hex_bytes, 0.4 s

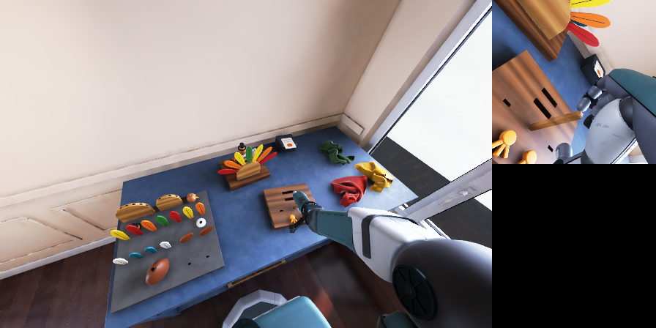R 240 685 324, 26 96 14, -19 -9 98, 32, tips 16 15 108, 16 79 109, 6 44 74. Base. Head 70 50. Camera 855, 0 77 64, 100 0 0

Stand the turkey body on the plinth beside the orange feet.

7FE7FE7FA8008008008FA81378D88880B88B89C7F984E91C800800800800800
